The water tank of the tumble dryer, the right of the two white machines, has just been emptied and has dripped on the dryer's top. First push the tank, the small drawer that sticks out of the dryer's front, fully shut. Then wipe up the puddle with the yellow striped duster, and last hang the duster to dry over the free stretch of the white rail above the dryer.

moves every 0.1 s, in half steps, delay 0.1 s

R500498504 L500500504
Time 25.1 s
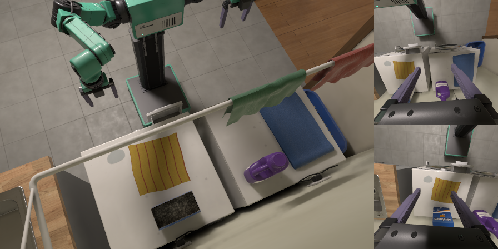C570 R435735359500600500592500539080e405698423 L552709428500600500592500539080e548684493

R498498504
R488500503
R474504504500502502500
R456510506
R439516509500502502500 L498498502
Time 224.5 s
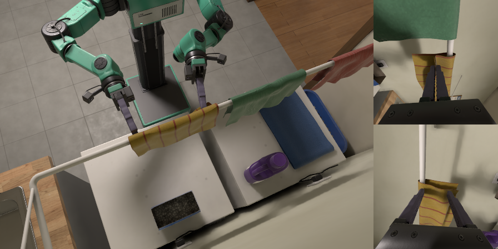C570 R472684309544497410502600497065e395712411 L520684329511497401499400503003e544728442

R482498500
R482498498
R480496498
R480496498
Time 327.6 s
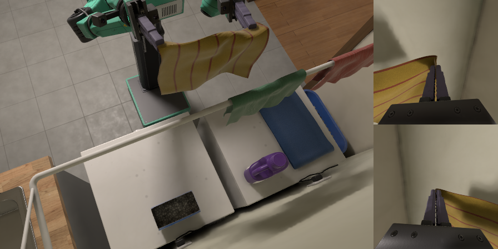C570 R493611328540458418517591462002e430691407 L542622347516463408485407535003e550696451

R522490454492500497500 L526490452
R514496473 L516496471
R508498481496502498500 L508502477
R507500483496502498500 L508506479
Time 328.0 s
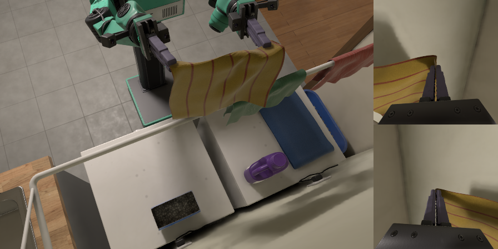C570 R498610319539455420518589458002e442690409 L547621336516462409485408536003e538693447

R504520478500502498500 L507516483500500500500
R499542468506504500500 L499536484504500502500e485512491
R495556462508504501500 L496554476508502503500e513522491
R493558464508504501500 L496558474508502501500e509524489
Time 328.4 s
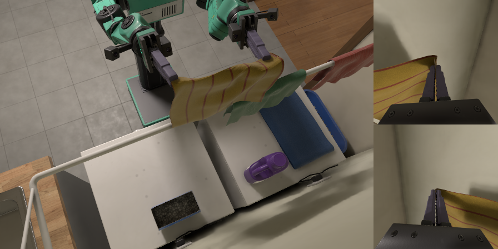C570 R498618311538457418517590460002e448692409 L547628331516464408486407534003e531694445

R481556469508504501500 L480554480508502501500e513524491
R464554479508504501500 L463548487506504501500
R453552486508504501500 L451544492506506501500
R449552486508504501500 L447542494506506501500
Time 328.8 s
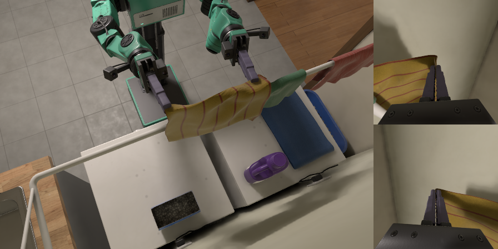C570 R492630304535463414515593466002e438699404 L541639325513469406488405529003e535699443

R449552486510504501500 L449544492506504501500
R455552486510504503500 L453546490506504501500
R459554491508504503500e449522494 L457544496506504501500
R460556503508502503500 L462542503508504501500
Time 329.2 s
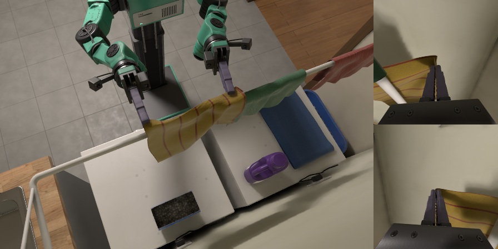C570 R481642301533469411512595472002e426705401 L530649322511474404490404525003e535704442

R464552521506500503500 L469536517506504501500
R469548535504498504500 L472530530504502502500
R473546540504496502500 L475528536504500502500
R475548538502496502500 L477530536506500501500
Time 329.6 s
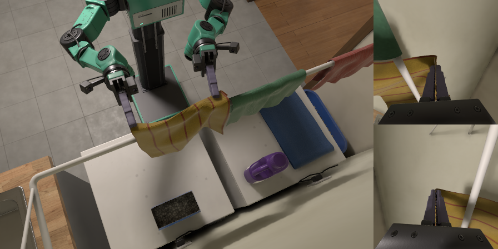C570 R474654306535474410511596476002e410712403 L523657326510478403491403521003e542709442

R482552530 L484534525506500503500
R492556519496498500500 L493540513508500503500
R499560508492498497500 L498544504508500503500
R502562504490496497500 L502544504508500503500
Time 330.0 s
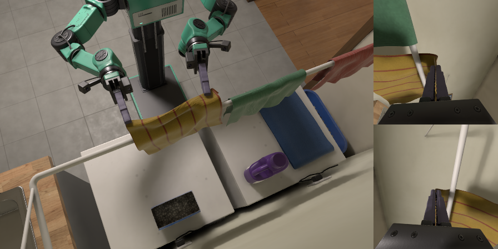C570 R470667310536471411512596474002e402721406 L520665330510483402494401516003e546713443

R504558504488498497500 L502540506508500503500
R502550504488498495500 L501536508508500503500
R504544504483498493500e514554501 L500532506508500503500
R506542501481500492500e526560500 L502528504506500503500
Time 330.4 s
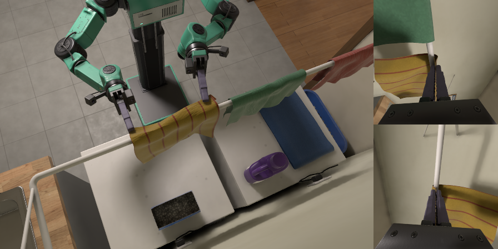C570 R471679310536461415515592465002e402732407 L520674330511490401496401510003e548717443

R508542497481500492500e536566501 L502528502506500503500
R508542495481500494500e536556501 L502528502508500503500
R507542493483500493500e524534502 L504526502508500503500
R508538497484500495500e512510499 L504524502506500501500
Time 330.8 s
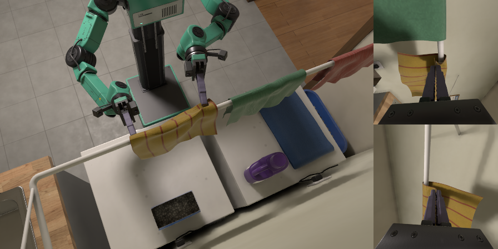C570 R472689308532449421521586453002e408743407 L520680329511495401499400505003e548719444

R506522503488500497500 L502514504
hold
L500498506
hold
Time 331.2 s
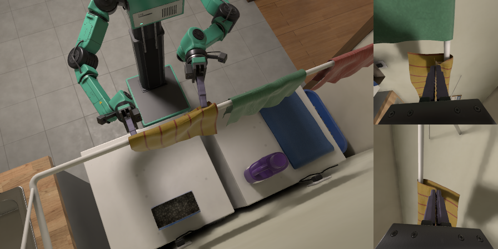C570 R472692307532444423522583449002e408744407 L520682329511497401498400503003e549719444

hold
hold
hold
hold
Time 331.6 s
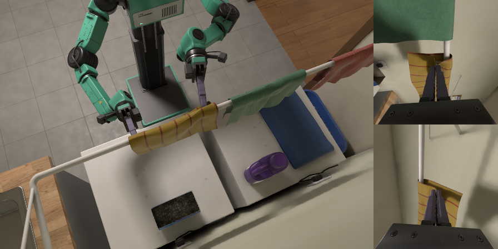C570 R472692307532444423522583449002e408743407 L520682329511497401498400503003e549720444

R502496506
hold
hold
hold
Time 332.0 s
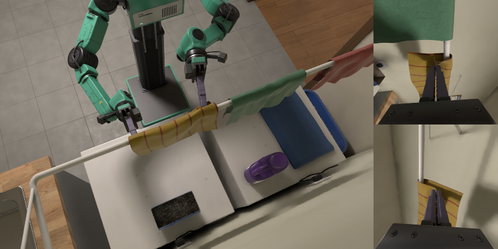C570 R473692307532444423522583449002e408743407 L520682329511497401498400503003e549719444

hold
hold
hold
hold
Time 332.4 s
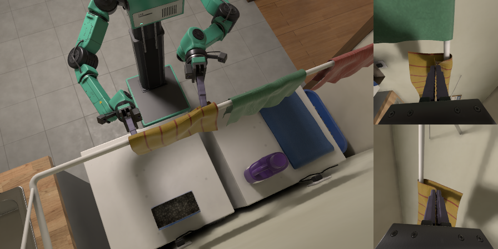C570 R473692307532444423522583449002e408743407 L520682329511497401498400503003e549719444

hold
hold
hold
hold
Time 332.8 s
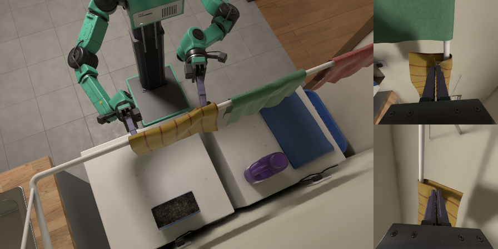C570 R473692307532444423522583449002e408743407 L520682329511497401498400503003e549719444

hold
hold
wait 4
R502502504
R502506504
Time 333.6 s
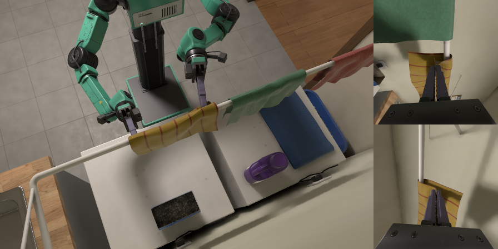C570 R473692307532444423522583449002e408743407 L520682329511497401498400503003e549719444

R502506504
R502504504500500500512
hold
hold
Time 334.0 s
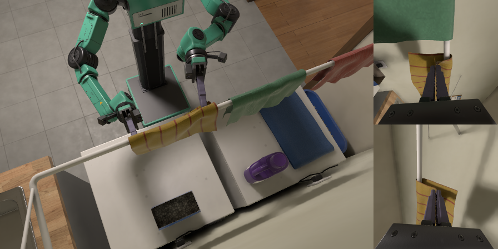C570 R473693307532444423522583449014e408744407 L520682329511497401498400503003e549719444

hold
hold
hold
hold
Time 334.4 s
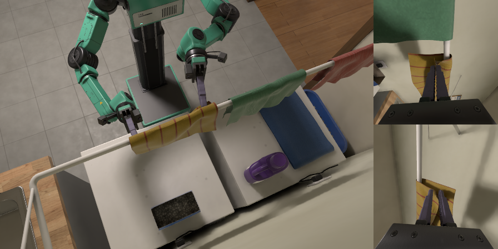C570 R473693307532444423522583449014e408744407 L520682329511497401498400503003e549719444

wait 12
R500496504500500500507
hold
R502498506
R502498506
R502498506498500500507
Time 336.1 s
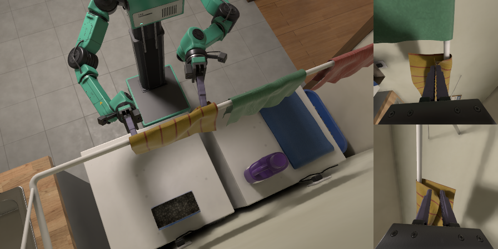C570 R473693307532444423522583449021e408744407 L520682329511497401498400503003e549719444

hold
R500498504500500500507
hold
hold
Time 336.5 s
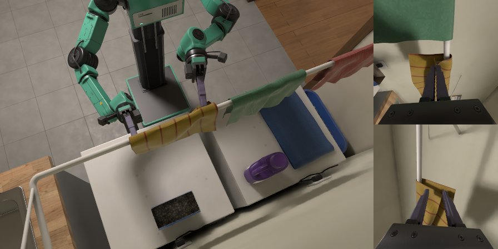C570 R473694307532444423522583449035e408743407 L520682329511497401498400503003e549719444

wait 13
R502500506
R502504506500500500503
R500506506
R501506508500500502505
R501508508
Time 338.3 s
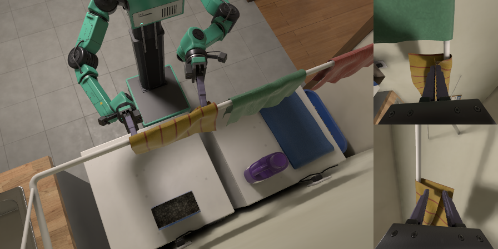C570 R473695307532444423522583449040e408744408 L520682329511497401498400503003e549719444

R500506506
hold
hold
R502498506
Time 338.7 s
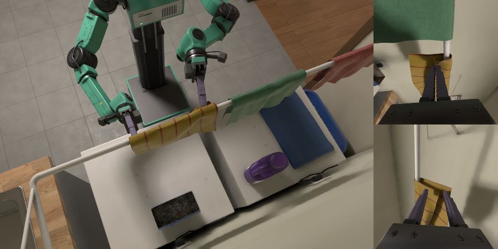C570 R472696307532444423522583449040e408744408 L520682329511497401498400503003e549719444

hold
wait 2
R494510523
R485524541
R482528552
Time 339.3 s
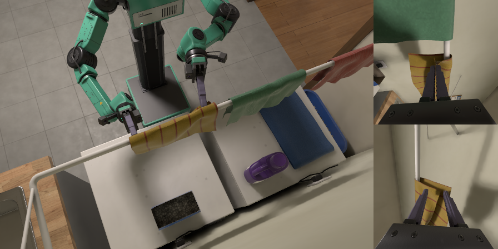C570 R472699310532445423521583449040e404746410 L520682329511497401499400503003e549720444

R486518553500500500491
R502484548506502500500
R522450544512504501481
R535428539514504505500e523500486
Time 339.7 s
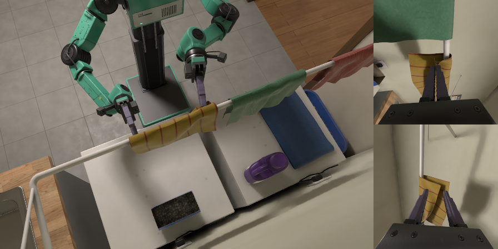C570 R470699320531448421521585452021e401750414 L520682329511496401498400503003e549719444

R543418535517504507492e522468470 L506500503500500502500
R545416528519504506500
R546420522521502508495
R549420516521500508500
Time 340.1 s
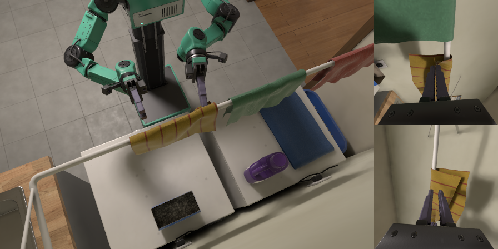C570 R479681326532460414516591463006e406741407 L521682329511497401499400503003e549720444

R553420512519498508494
R554428503517496509500
R552438494517496509500
R544460478513498507500
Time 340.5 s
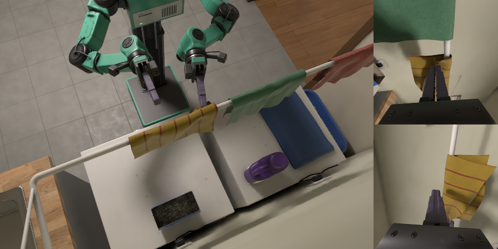C570 R491666327536474410510597476000e419727400 L520682329511497401499400503003e549720444

R537482465508498503500
R530494453506498501500
R526500450
R524502454502500502500
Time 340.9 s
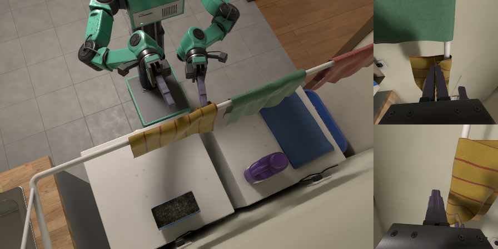C570 R499662319538481410507598482000e429721399 L520682329511497401499400503003e549720444

R521502462502500502500
R510502479502500500500 L500496506
hold
hold
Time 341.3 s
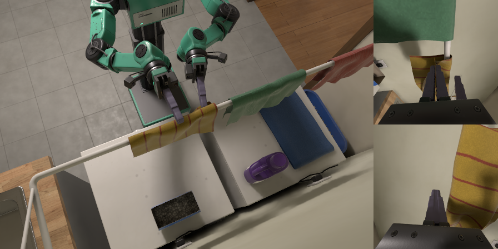C570 R503662311538483409507599484000e433719399 L521682329511497401499400503003e549719444

R496498502
hold
hold
hold
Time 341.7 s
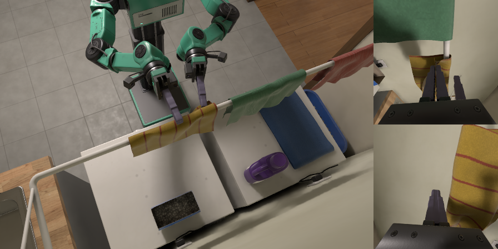C570 R502662311538483409507598484000e433719399 L520682329511497401499400503003e549719444

hold
hold
hold
hold
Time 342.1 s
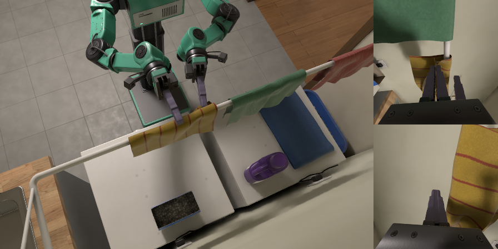C570 R503662311538483409507598484000e433719399 L520682329511497401499400503003e549719444

R500498504
hold
hold
hold
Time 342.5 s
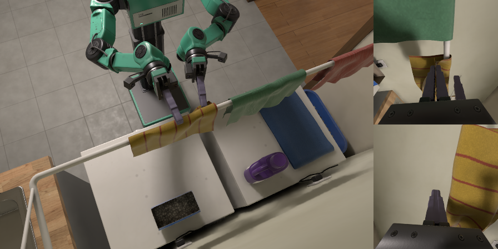C570 R503662311538483409507598484000e433719399 L520682329511497401499400503003e549719444

hold
hold
R500510504
R500520504
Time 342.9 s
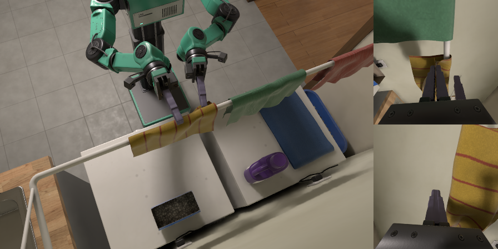C570 R503663311538483409507598484000e433720399 L520682329511497401499400503003e549719444

R500518504
R500510504
hold
hold
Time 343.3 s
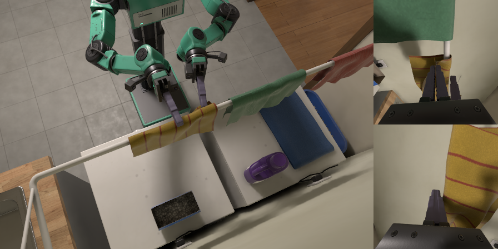C570 R503667311538483409507598484000e432722399 L520682329511497401499400503003e549719444

hold
hold
hold
R498498504
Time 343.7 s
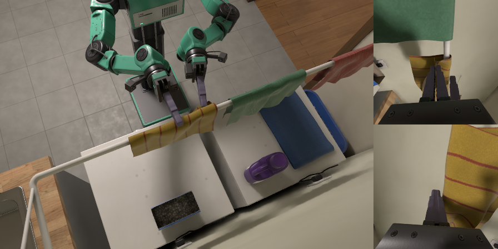C570 R503666311538483409507598484000e432722399 L520682329511497401499400503003e549719444

hold
hold
hold
R500500504
hold
